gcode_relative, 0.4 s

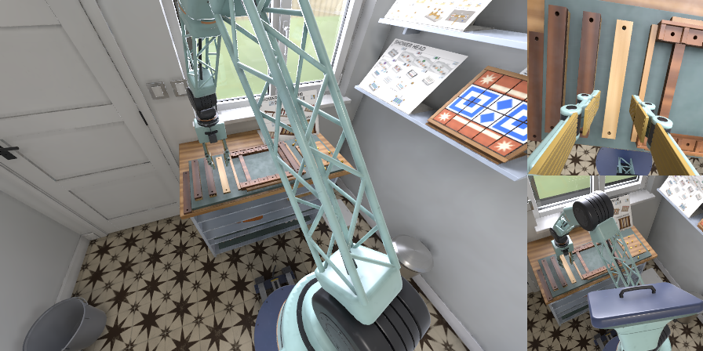R 757 191 125, 0 -1 -100, 0 -100 1, 56. Camera 56 185 749, 64 -21 -74, -32 -95 0

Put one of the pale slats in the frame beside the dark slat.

G91 G1 X12.2 Y0.3 Z-32.9
